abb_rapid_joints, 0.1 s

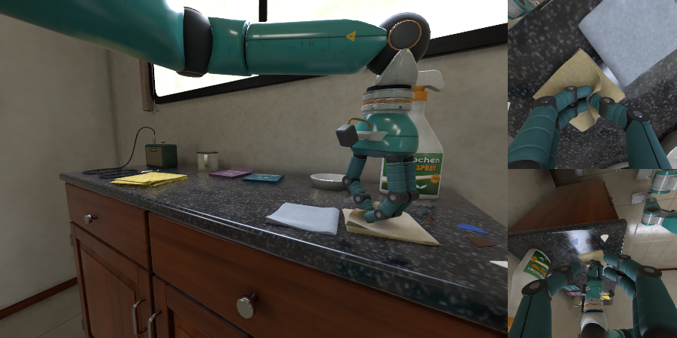R joints 92 73 -32 110 108 -89 -113, 488 -147 983, 7 47 -88, -100 9 -3, 32, tips 0 -25 146, 12 24 146, -12 24 146. L joints 119 48 -82 97 -86 86 130, 517 60 835, 3 5 -100, 56 82 6, 0, tips 0 3 139, 12 -9 143, -12 -8 143. Torso joints 362. Head 33 8. Camera 170 51 943, 83 54 -14, 55 -84 0
T_ROB_R: MoveAbsJ [92.2,72.8,-32.2,110.0,107.6,-89.2,-113.2], vmax, fine, tool0;
T_ROB_R: g_MoveTo 32.3;
T_ROB_R: Set_thumb [0.0,-25.5,145.6];
T_ROB_R: Set_index [11.5,23.9,146.4];
T_ROB_R: Set_middle [-11.5,23.9,146.4];
T_ROB_L: MoveAbsJ [118.5,48.0,-81.9,96.6,-86.4,86.1,130.0], vmax, fine, tool0;
T_ROB_L: g_MoveTo 0.0;
T_ROB_L: Set_thumb [0.0,3.1,139.2];
T_ROB_L: Set_index [11.5,-8.9,143.5];
T_ROB_L: Set_middle [-11.5,-8.2,143.3];
Set_torso [361.6];
Set_head [33.1,7.9];

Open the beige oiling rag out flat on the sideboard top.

T_ROB_R: g_MoveTo 32.4;
T_ROB_R: Set_thumb [0.0,-25.7,146.0];
T_ROB_R: Set_index [11.5,24.1,146.2];
T_ROB_R: Set_middle [-11.5,24.1,146.2];
T_ROB_L: MoveAbsJ [118.8,47.5,-82.1,96.7,-86.8,86.1,130.6], vmax, fine, tool0;
T_ROB_L: Set_thumb [0.0,0.1,139.2];
T_ROB_L: Set_index [11.5,-2.9,142.5];
T_ROB_L: Set_middle [-11.5,-3.2,142.3];
